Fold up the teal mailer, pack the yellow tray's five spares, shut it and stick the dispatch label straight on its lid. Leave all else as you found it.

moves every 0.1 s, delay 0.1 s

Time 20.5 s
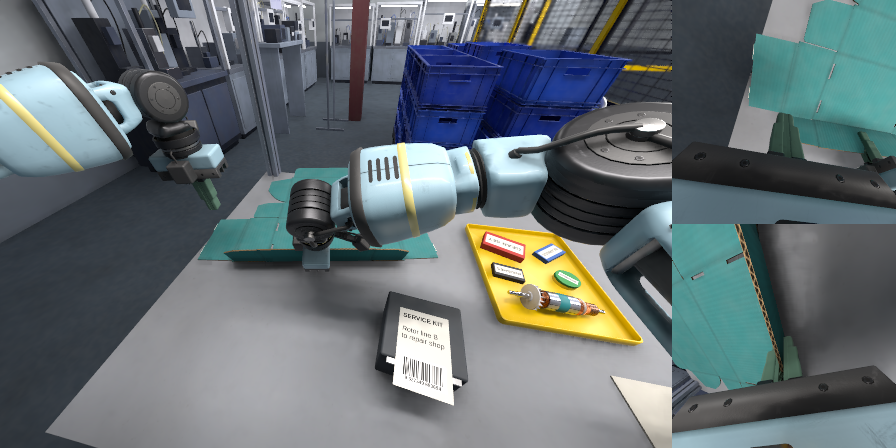C541 R492601333500593537501537407003e562527293 L433574347505600504600494501000e391527279 E500541

Re509524504 Le500501501
R501500499e508524503 L499500499
R503500495497499501500e510515501 L489499496499500501500
R507501489493499500500e511507500 L475500490499500502500
R508499481494498500500 L468498488499499502500
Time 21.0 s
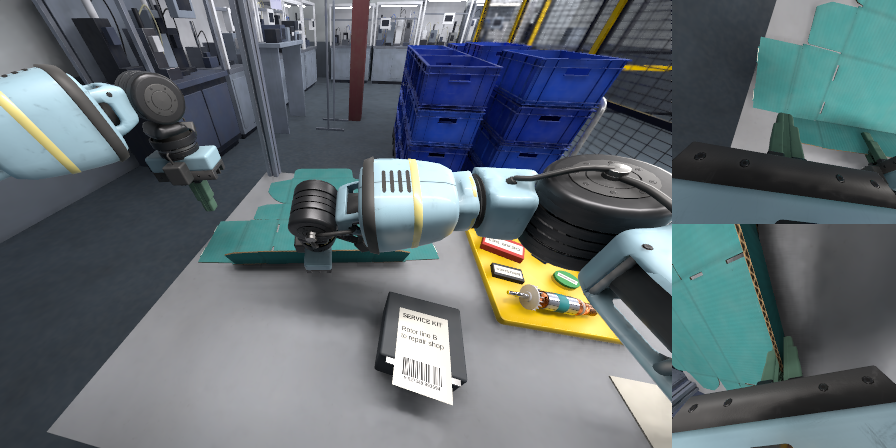C541 R493602332499594535502535406003e565537294 L430574346504600503600496501000e390528279 E500541

R509500473497497500500 L467499486498499503500
R507498473499496501500 L469496488
R505499475499496501500 L470497488499500502500e484498485
R499500478499495500500 L479498492499499502500e491496491
R495500480499495500500
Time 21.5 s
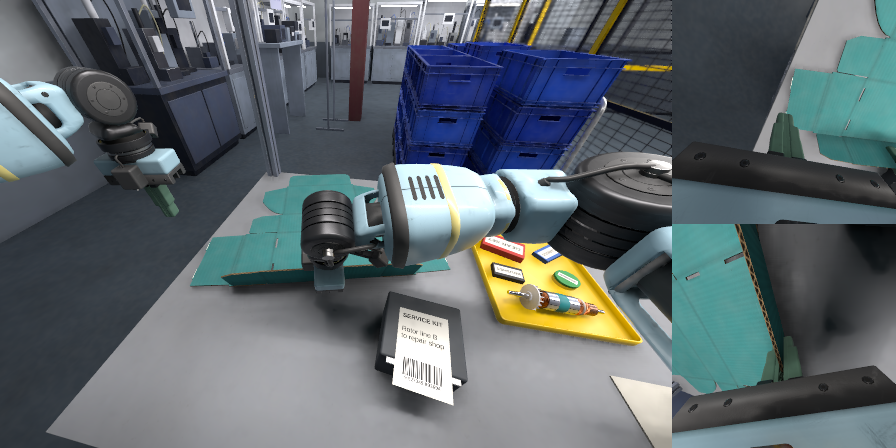C541 R496601319497595531508531405003e573535294 L413573340500600501600500502000e380528271 E500541

R491500483499495500500
R487500486500495500500
R483500488500494501500
R480500489500494501500
R477501489499494501500
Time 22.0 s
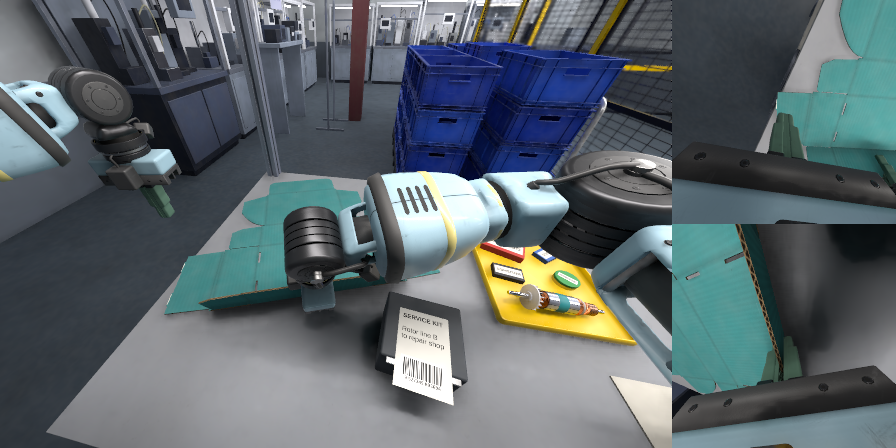C541 R490601311494595530517531406003e569535294 L412573339500600501600500502000e379527270 E500541

R473501488499494500500 L500500500
R472500485500495500500
R472500483500495501500
R473500479500495501500
R474500475500496501500e474498497
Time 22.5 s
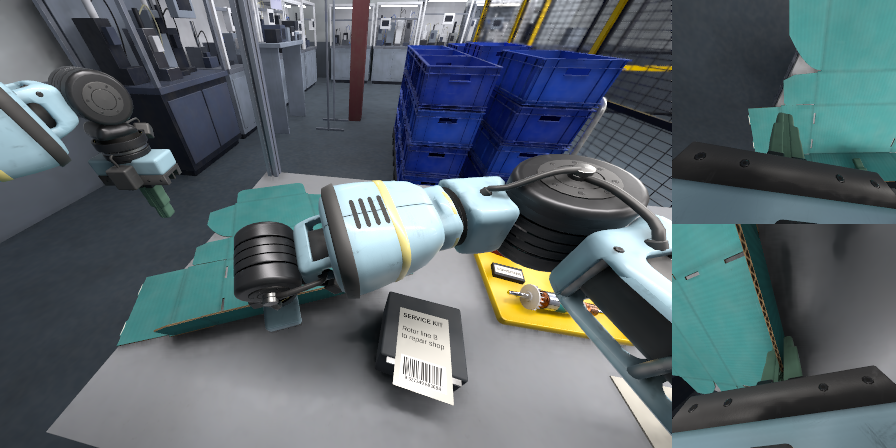C541 R474601302491595529527530409003e554536294 L412573339500600501600500502000e379527270 E500541

R476500473500496501500e475497496
R479501473500496500500
R484500476500497501500
R490499480499498501500
R495498488
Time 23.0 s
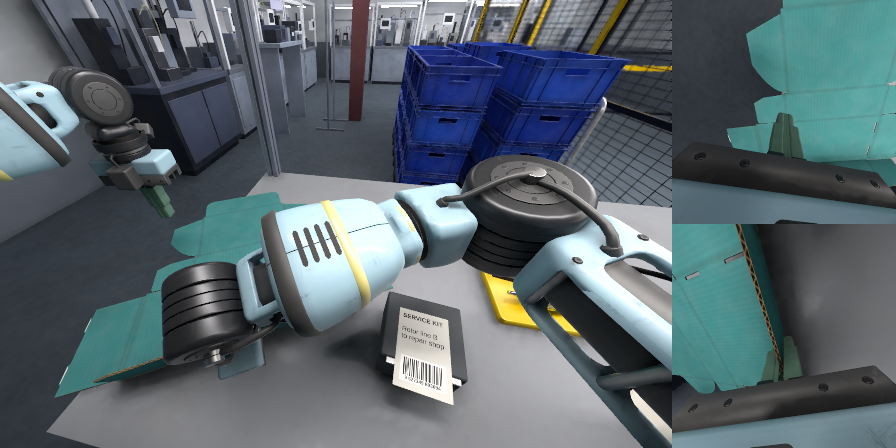C541 R464601289489595529532531410003e543536292 L412573339500600501600500502000e379527270 E500541

hold
R500500499
R500500500500500500500
R500501500500500499530
hold
R500500500
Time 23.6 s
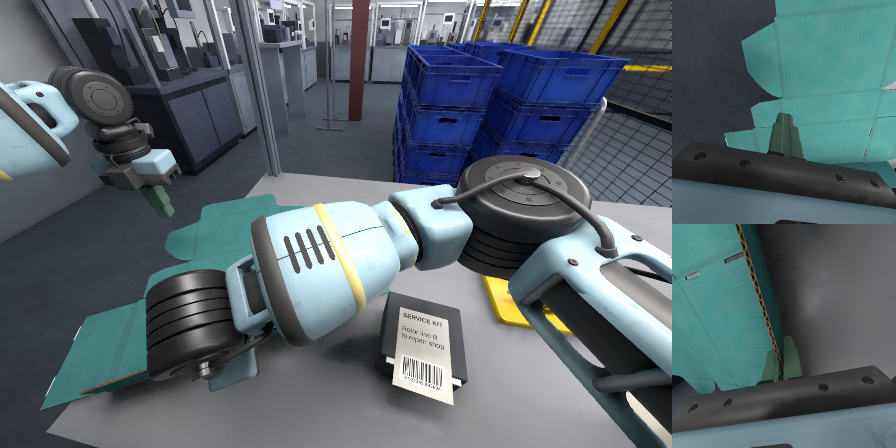C541 R463601287490595529532530410006e542535292 L412573339500600501600500502000e379527270 E500541

hold
R500499500500500501504
R501487496
R502472490
R505464491500498499500
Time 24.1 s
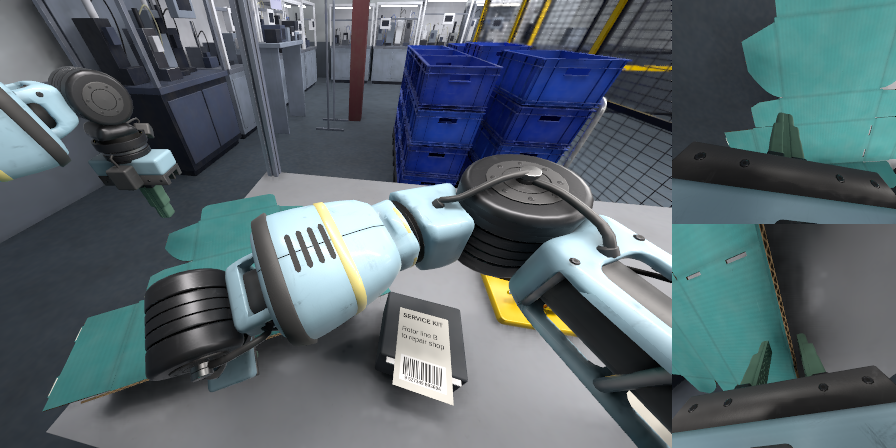C541 R464597286489595529532531410037e542532292 L412573339500600501600500502000e379527270 E500541

R510464497499496498495
R521475513498488495500
R531488529497479492493
R537495539496475491500
R538496541496475492493
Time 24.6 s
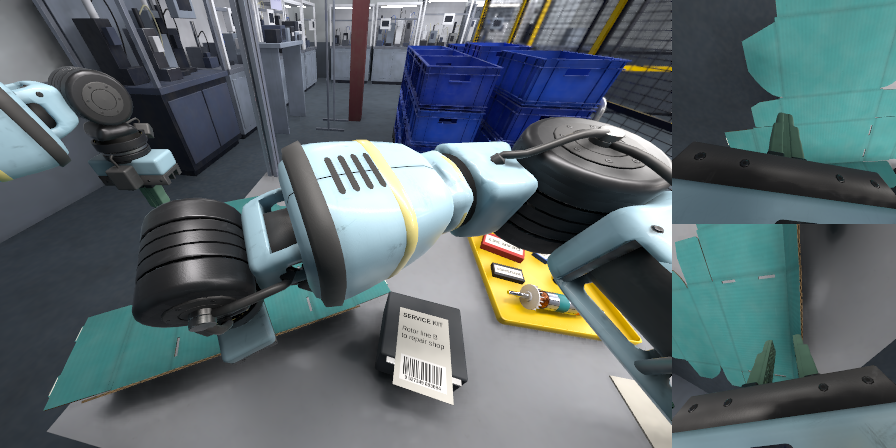C541 R472584290491597524550526417026e552527293 L412573339500600501600500502000e379527270 E500541

R536495542496474493500
R535494543495474493494
R535494542495474493500
R536496540496473494495
R537497540495473495500
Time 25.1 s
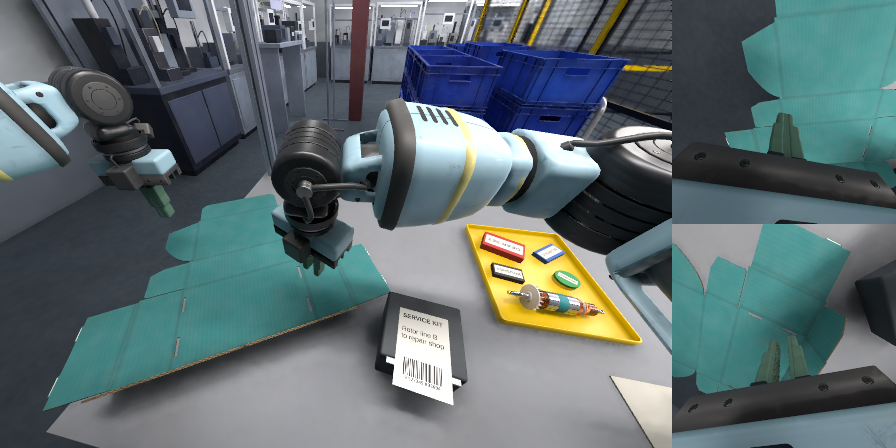C541 R494581316496599511588509453006e573530293 L412573339500600501600500502000e379527270 E500541

R538496542495474496494
R537496542495474496500
R535496539495474496500
R523497526496482498500
R508499510499492499500
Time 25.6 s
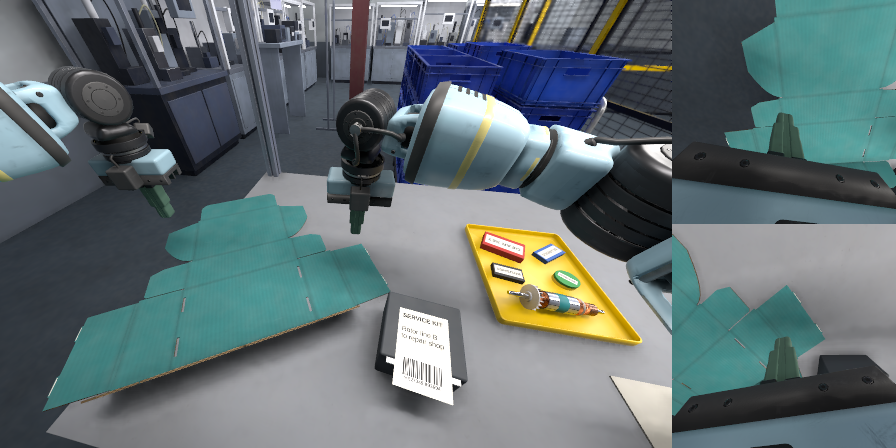C541 R512579336499600501600501495000e577532293 L412573339500600501600500502000e379527270 E500541

R500500501
hold
hold
hold
B500500503
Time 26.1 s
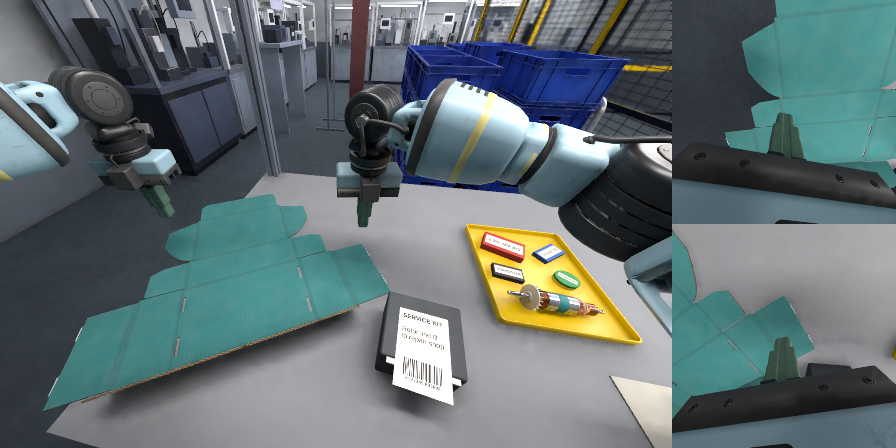C541 R514579338500600500600500502000e576532293 L412573339500600501600500502000e379527270 E500541

B500500514
B500499530
B501499547
B502498558
B502498564
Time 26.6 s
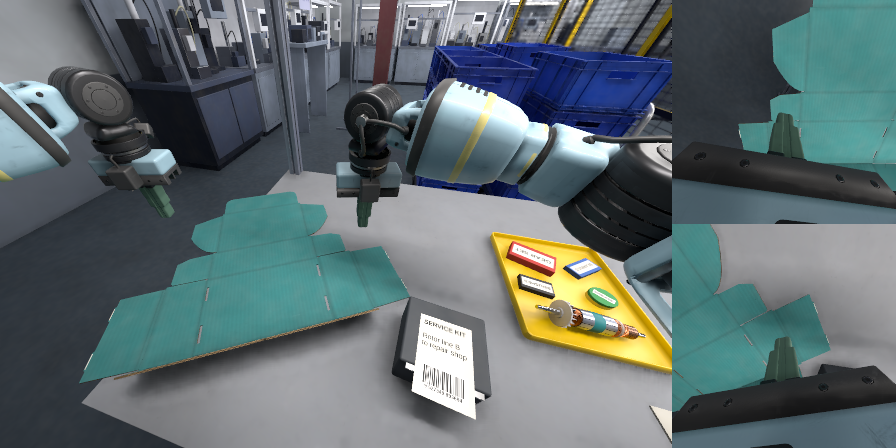C541 R514579338500600500600500502000e578532291 L412573339500600501600500502000e381527272 E500541

B502498563
B501499556
B501499544
B501499528
B500499511
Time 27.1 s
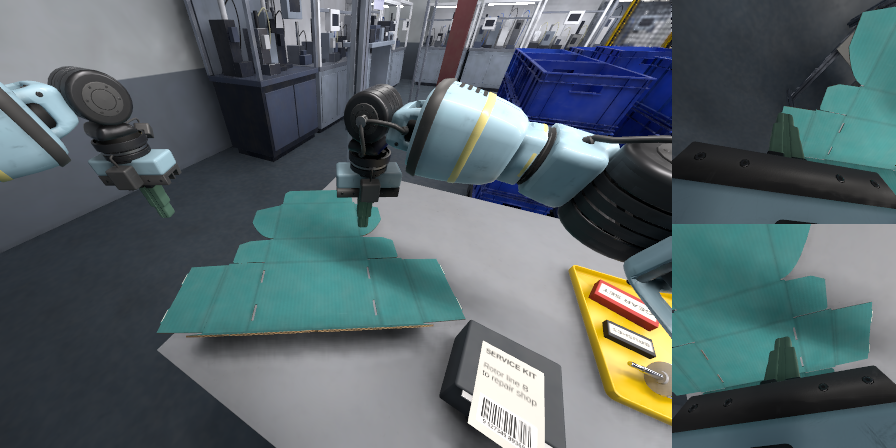C541 R514579338500600500600500502000e576532293 L412573339500600501600500502000e379527270 E500541

hold
hold
hold
hold
hold
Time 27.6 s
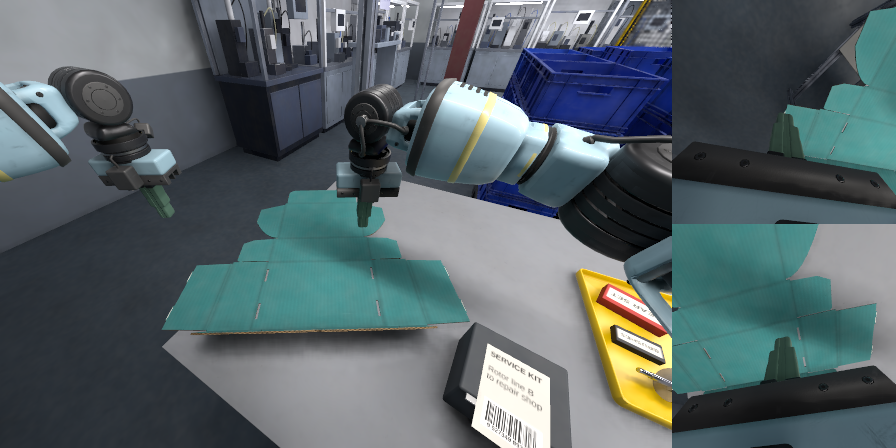C541 R514579338500600500600500502000e576532293 L412573339500600501600500502000e379527270 E500541

hold
R500509509 L518509503
R500518517 L537518506
R500523518 L543523509
R500522513 L539524508
R499522507 L530528506e518508516
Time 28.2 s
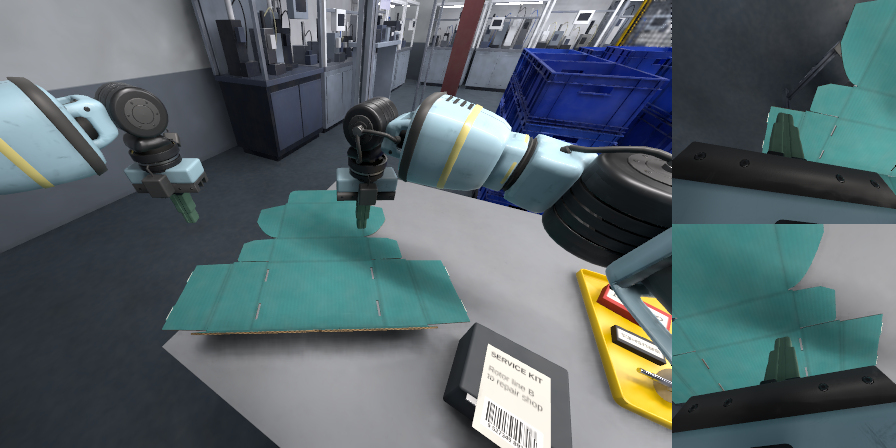C541 R514585344500600499600500502000e573535294 L425579341500600501600500502000e385530275 E500541

R500523503 L522532505e513510510
R500523502 L513536504e508515508
R500521502 L506535502e504515505
R499513501 L501521500
L500505499500500500500
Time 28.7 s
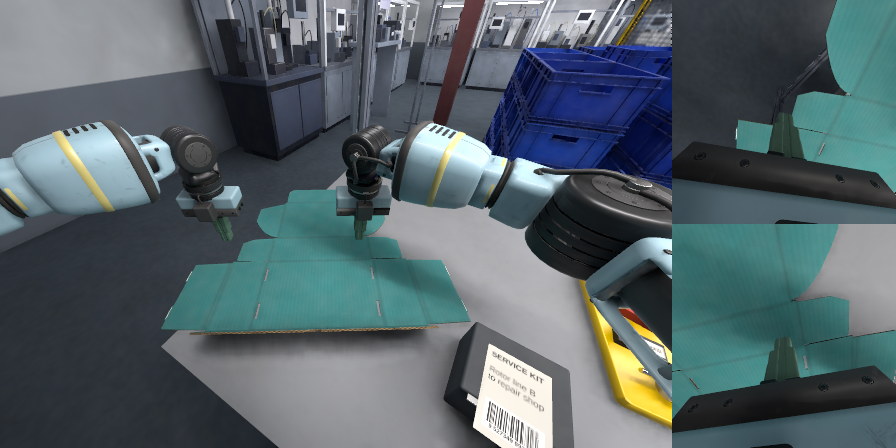C541 R514597346500600500600500502000e571541294 L435597344499600500600501503000e391536281 E500541

hold
L500500500
R500502501 L500503501
R499512500 L499516501
R499523499 L499528500
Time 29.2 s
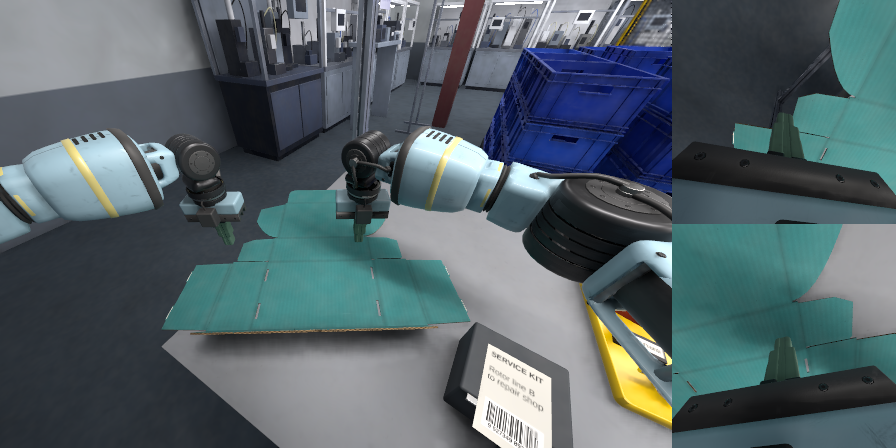C541 R514598346500600500600500502000e571542294 L435598344499600500600501503000e391537281 E500541

R500524499 L499527499
R501519500 L499518499
R501512500 L500508499
R501511500 L501503500
R501512500500500499500 L507501501
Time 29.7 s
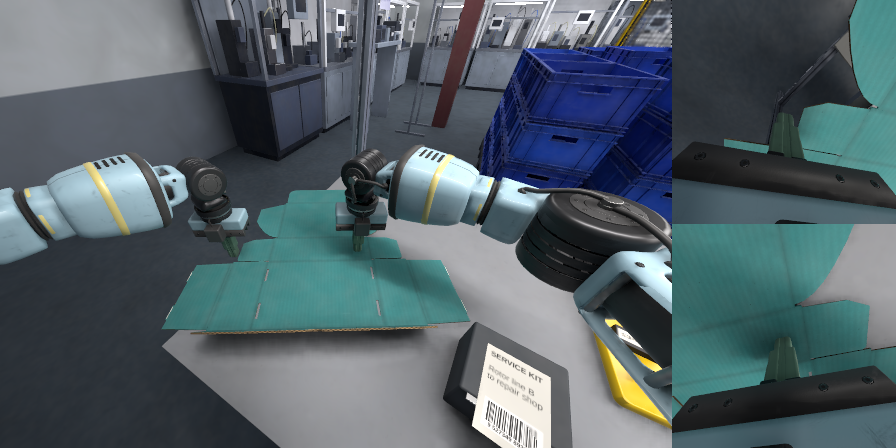C541 R513607346500600500600500502000e571546295 L435609344499600500600501503000e391542282 E500541

L512501501500499499500
L510501501
L505500501
L504497501500501500500
L504494501500501499500
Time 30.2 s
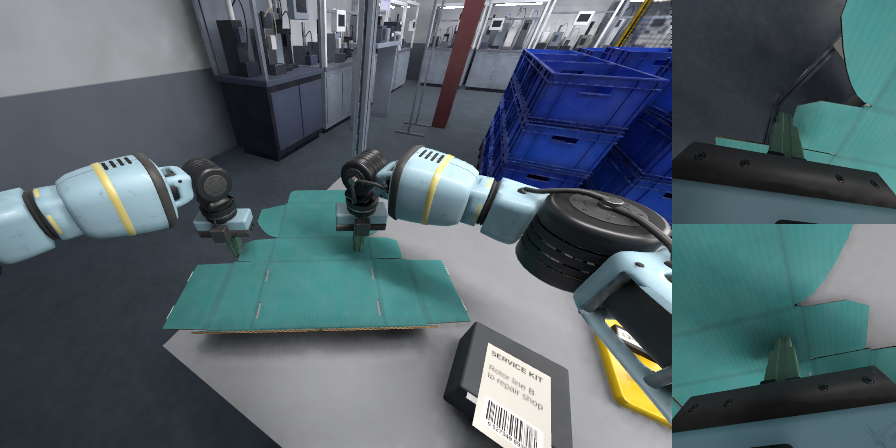C541 R514607346501600501600499502000e571546295 L438609344500600501600500504000e393543283 E500541

L505490502500501497500
L506488502500500495500e498494499
L508486502500500492500e494494495
L509485502500500489500
L513485502501500486500
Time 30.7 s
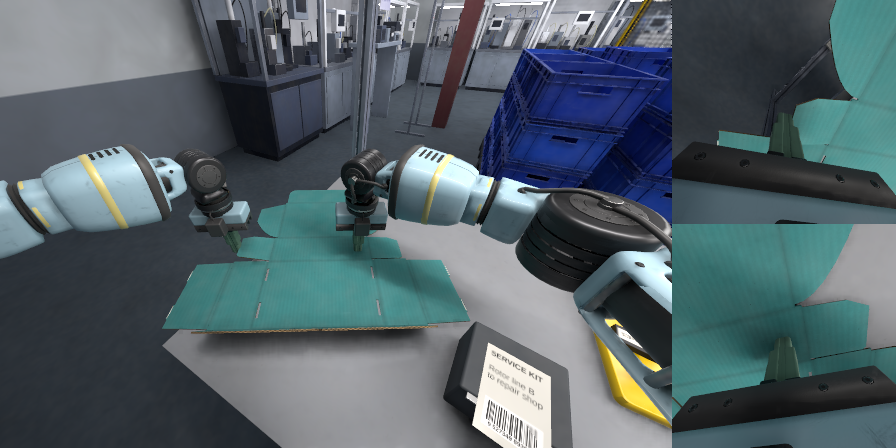C541 R514607346500600501600500502000e571546295 L438604344505600501600495503000e391540282 E500541

L516486501501500484500
L518487501500500483500
L520490501500500483500
L519493501500500486500
L518494501500500489500
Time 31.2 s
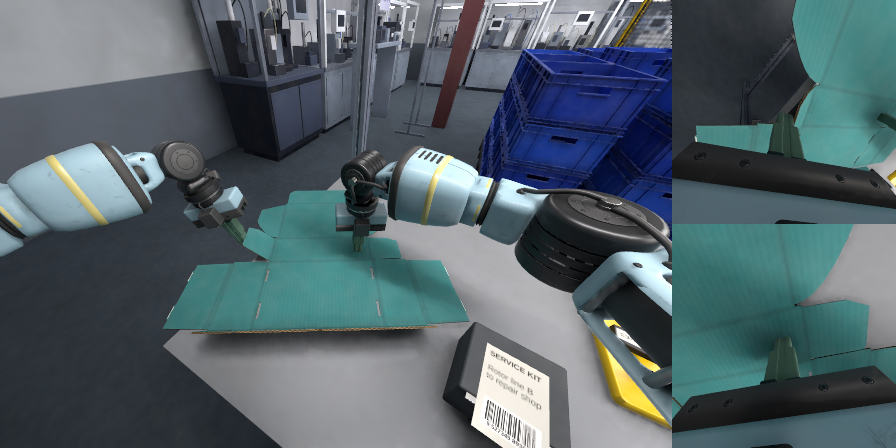C541 R514607347500600501600500502000e571547295 L446596344533594501594467503000e386543278 E500541

L522495502
L527496502500500498500e511496508
L529501502
L527506502
L524511501
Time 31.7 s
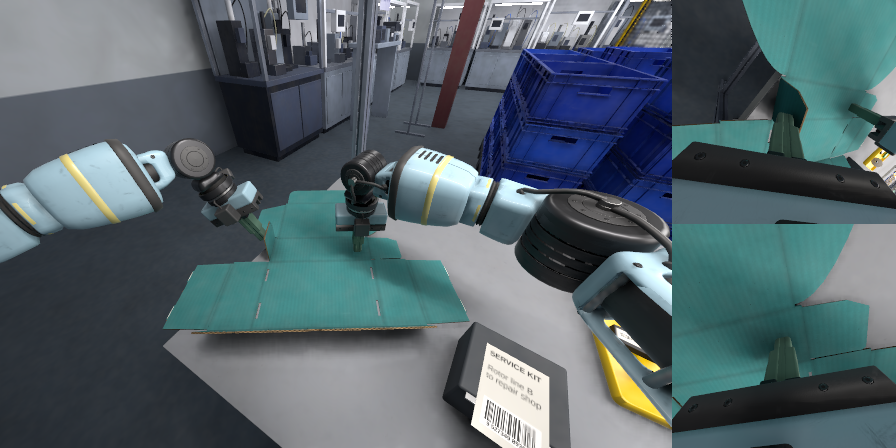C541 R513607347500600501600500502000e571547295 L458594344542591502591458503000e390544281 E500541

L522513501
L518516501
L514518502
L508515502
R501509500 L504511502
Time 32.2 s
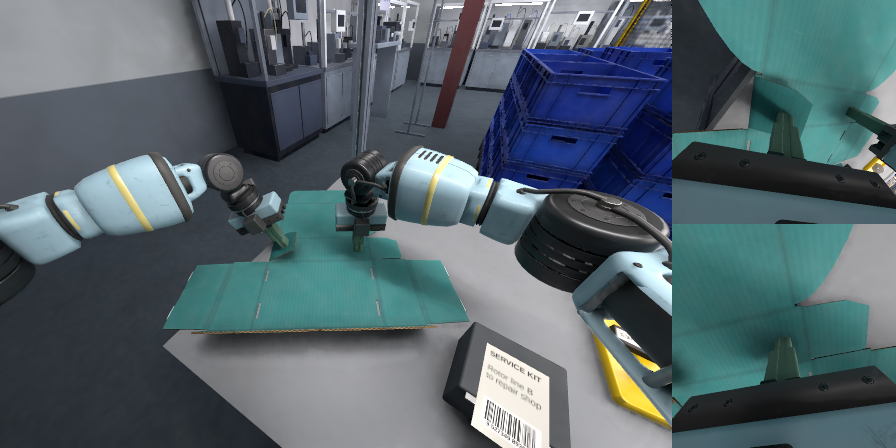C541 R513607347500600501600500502000e571546295 L469601344542591502591458503000e396547285 E500541

R505493501 L502509502
R511477501 L501507501
R524474502 L500504500
R537486501 Le500498500
R544496501
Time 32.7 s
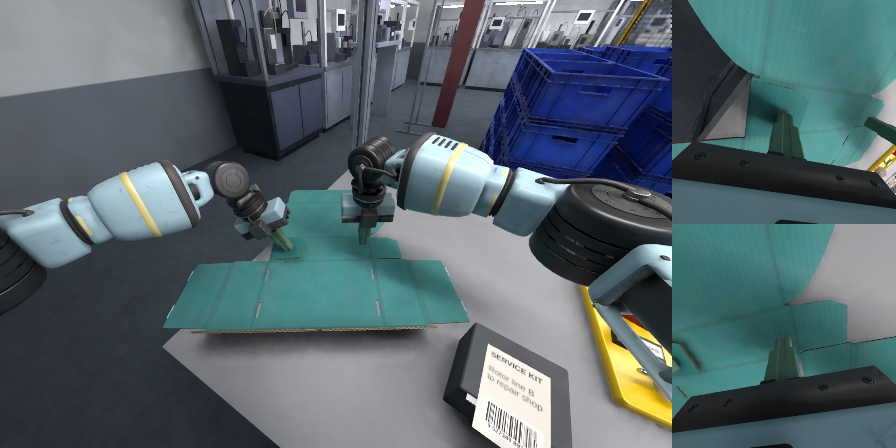C541 R521599347501600500600499502000e580542293 L470604345542591502590458503000e397548285 E500541

R544499502
R545501501
R544503500
R528503500
R509501500
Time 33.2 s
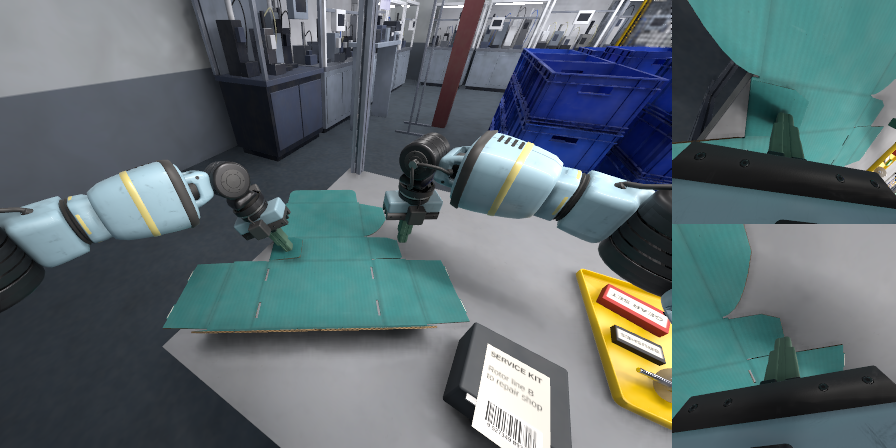C541 R543599347501600501600499502000e595543289 L470604344542591502591458503000e397548285 E500541

hold
hold
R501512502
R502523503
R501522501
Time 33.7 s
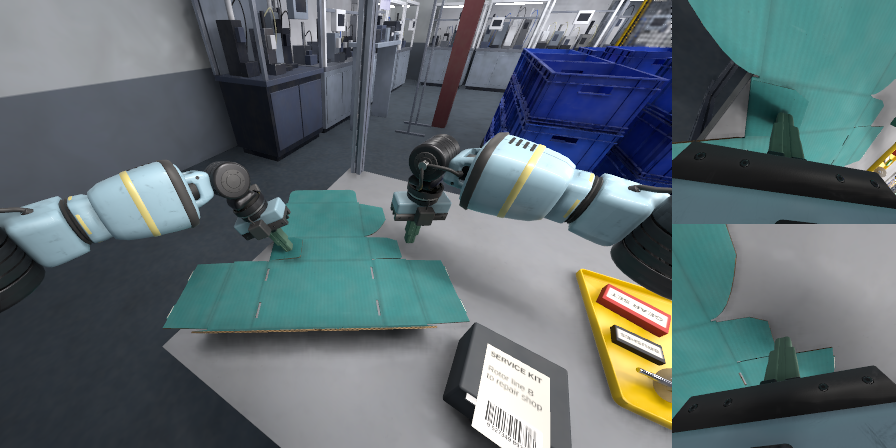C541 R546601347501600500600499502000e596544288 L470604345542591502591458503000e397548285 E500541

R500513500
R500507500
R499503500
R493501501
R487501501
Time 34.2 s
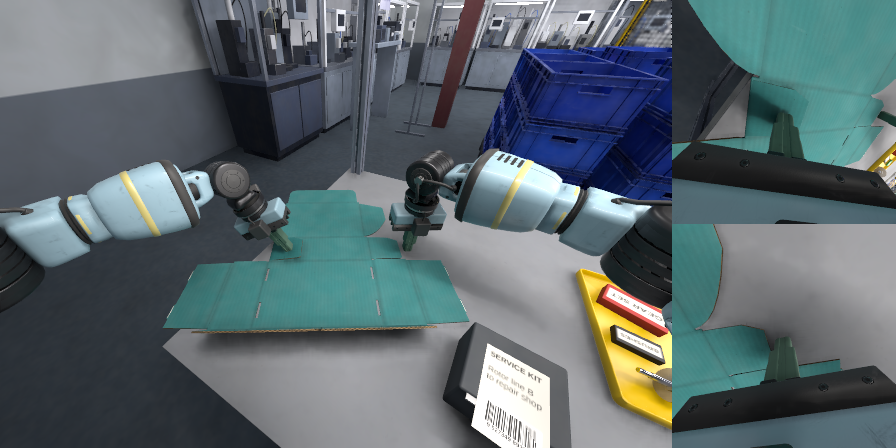C541 R546608347501600500600499502000e596547288 L470604345542591502591458503000e397548285 E500541

R488501501
R495500500
R496497500
R495493500
R494490499500500503500
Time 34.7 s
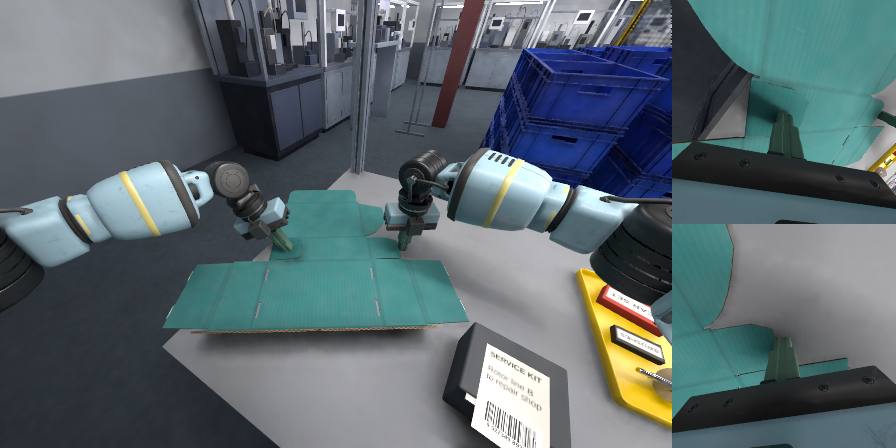C541 R543607347502600500600498502000e593547289 L470604344542591502591458503000e397548285 E500541

R494488499500500506500
R493486500500500509500
R491484500500500511500
R488484499499499514500e509499496
R485485499499499517500e511500495
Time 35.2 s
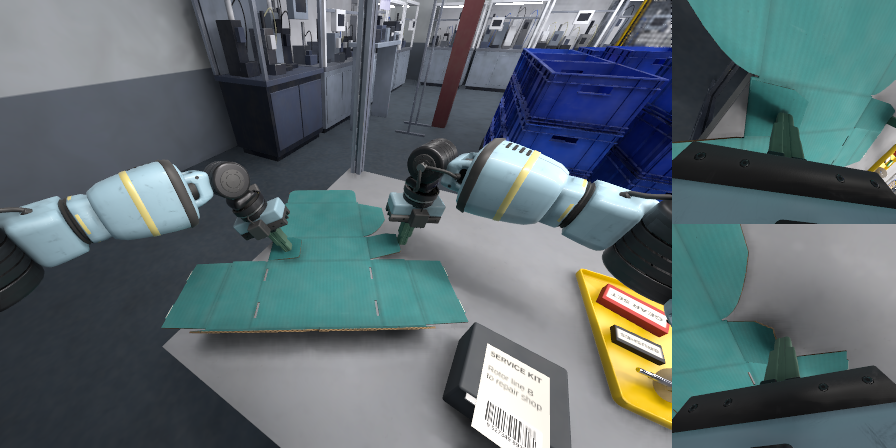C541 R541600347491600500600509502000e596545288 L470604345542591502591458503000e397548285 E500541

R483490500500500518500
R481495500500500517500
R481497501499500514500
R482496501499500510500
R478496500500500506500
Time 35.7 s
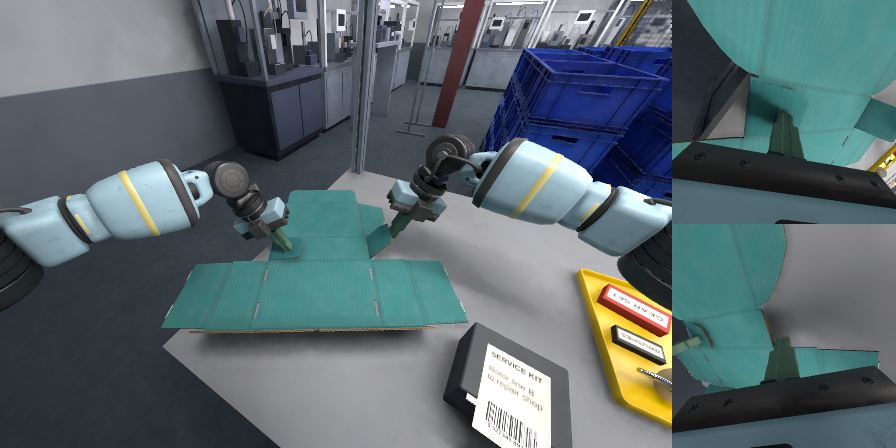C541 R532595347463593499593537502000e600548286 L470604344542591502591458503000e397548285 E500541

R474497500
R472501499
R473505499
R475511499
R478516499
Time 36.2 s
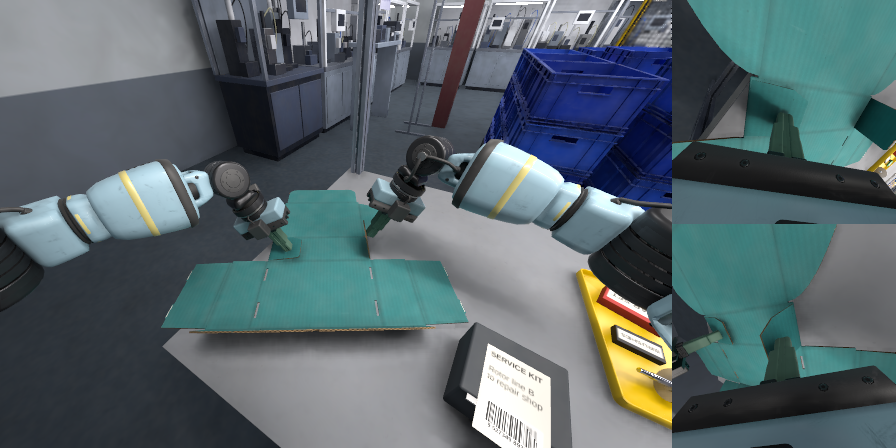C541 R519594347458591499591542502000e593549289 L470604344542591502591458503000e397548285 E500541

R483518500
R488517501 L499500500
R492514502 L487482501
R495511501 L473463501500501500500
R497507500 L471457491500501501500
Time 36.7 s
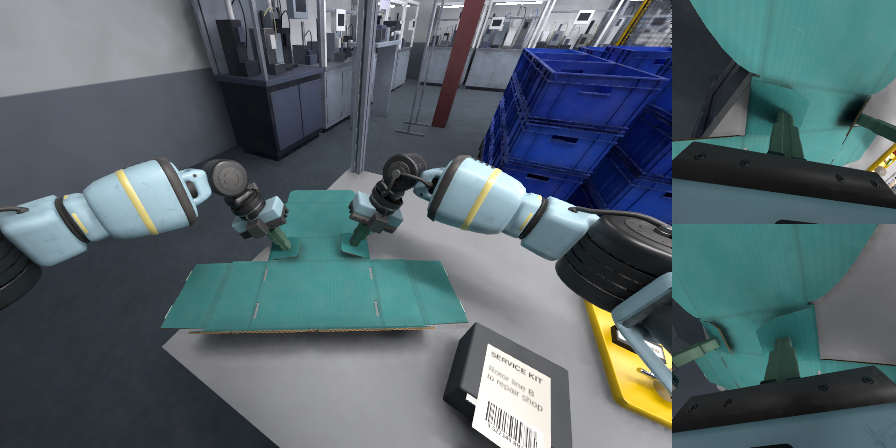C541 R510603346458591499591542502000e587553291 L468601344542591501591458503000e396547284 E500541

R498505499 L480466479500500502500e478481486
R500503499 L503481472500500502500e486485490
L522495472500500502500e499492499
L519500483
L507502494499500501500
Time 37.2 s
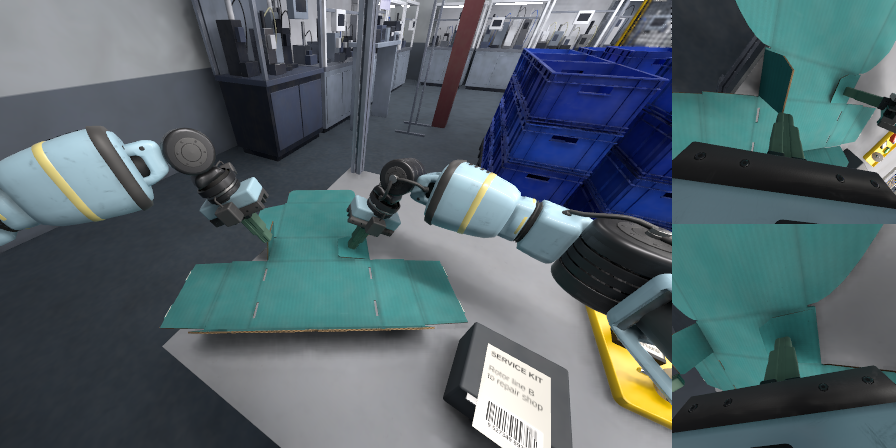C541 R509605347458591499591542502000e586554291 L464587334539592502592461502000e388539279 E500541

hold
L500500500
R503499500 L502501498
R517481500 L514505490500500501500
R532462500500500499500 L527511482500500502500
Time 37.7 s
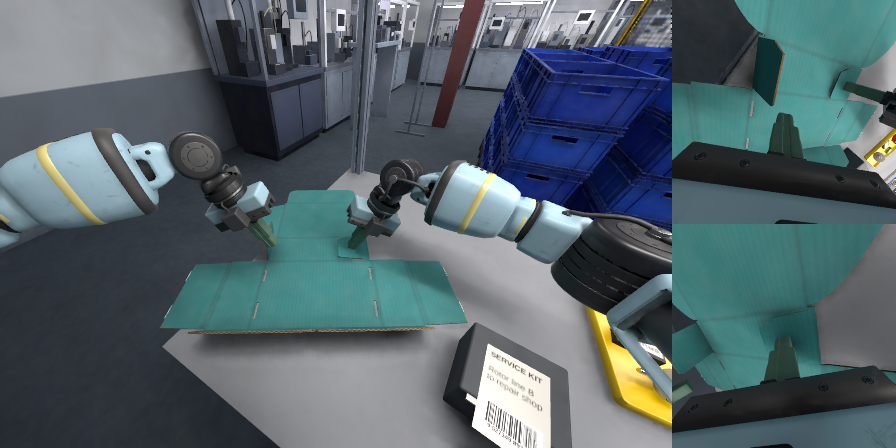C541 R510604346458591499591542502000e589553290 L467587332538592502592462503000e389539280 E500541

R539455497500500495500 L530520482500500502500
R537460490500500491500 L525529487500500502500
R525472474500501490500e524476490 L519533494500500502500e515509509
R514484458499502492500e525482488 L515532498
R508492450499503493500 L509524499500500501500
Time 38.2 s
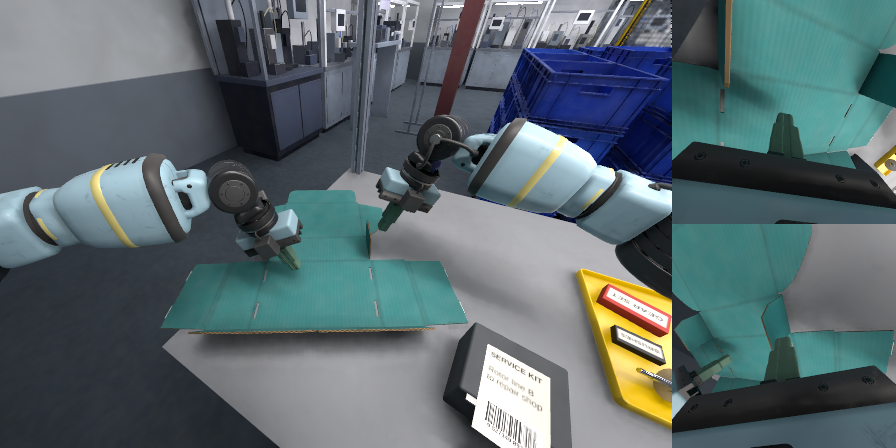C541 R527585341468595500595532501000e599542286 L479599325535594501594465503000e395542283 E500541

R506495448499503494500 L503517499
R505495447499503494500 L500511500
R506494448499503494500 L500512500
R506497450499503494500e512489490 L500512500
R504500452498503494500
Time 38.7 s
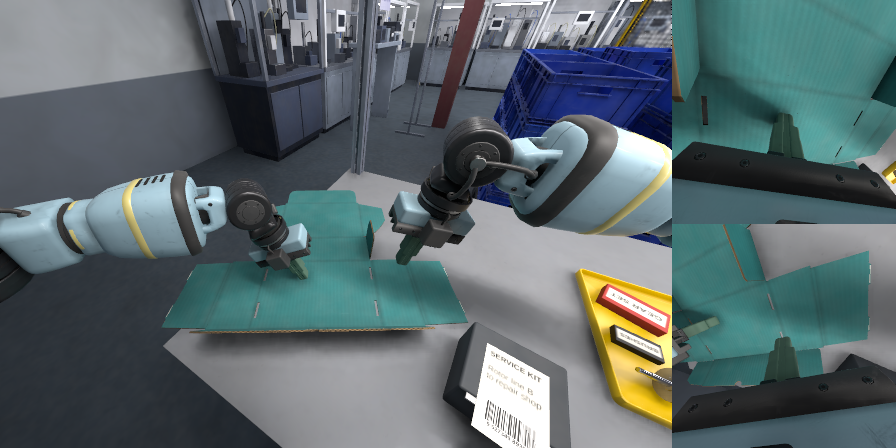C541 R531581313479598501598521496000e611538280 L482606325534594502594466502000e397545285 E500541

R501501454498503495500
R501501456499502495500
R502502458499502495500
R503507461499503494500e500494501
R504521473499503494500e496501503
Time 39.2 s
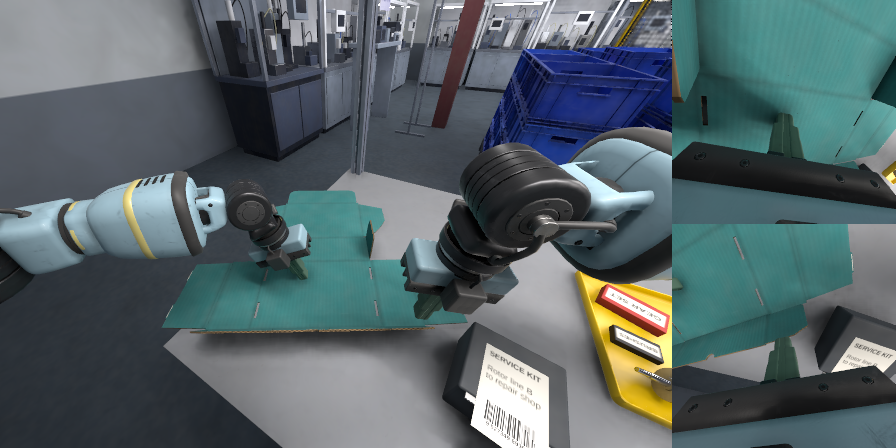C541 R532582288489599501599511490000e614534277 L482606325534594502594466503000e397546285 E500541

R505535486498503494500e496511505
R505544495498502495500
R505543499499502496500
R503527500500501497500
R501509501
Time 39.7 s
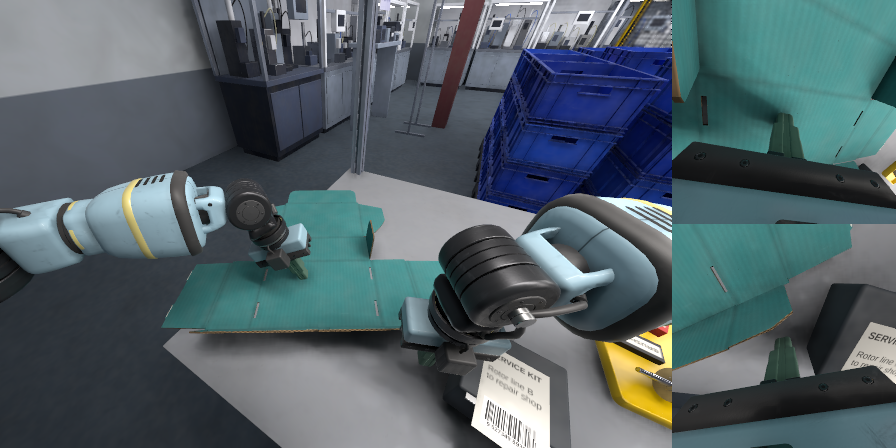C541 R535599280499600500599501485000e612541279 L482606325534594502594466503000e397545285 E500541

hold
hold
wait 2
R500500503
hold
hold
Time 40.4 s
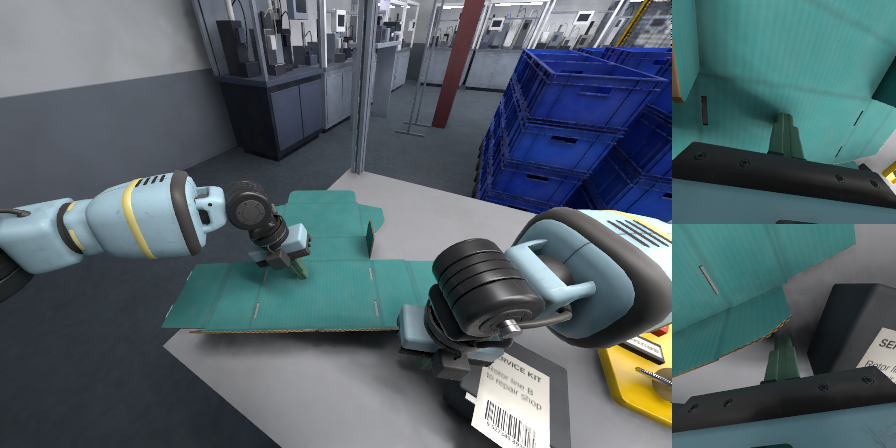C541 R535601280500600500599500485000e612542279 L482606325534594502594466503000e397545285 E500541

hold
R498507510499491500500
R497512521499483500500
R499504531500487500500
R502492536e498492501
